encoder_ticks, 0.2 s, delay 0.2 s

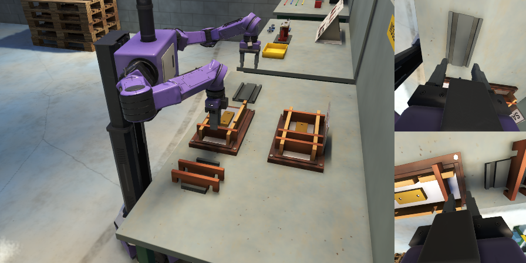R joints 124 70 63 136 -47 -103 105, 360 -225 121, 0 0 -100, -17 -98 0, 28. L joints 66 60 132 112 -33 -149 -173, 462 283 162, 0 0 -100, 98 -17 0, 60. Torso joints 725. Base. Camera 498 -1256 765, -17 82 -55, 98 18 -3
3458,2845,2764,3594,1519,873,3243,28,2795,2731,3547,3320,1668,356,81,60,725,0,0,2048

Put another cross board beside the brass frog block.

3505,3135,2736,3591,1543,661,3109,36,2796,2731,3546,3320,1669,355,82,60,725,0,0,2048
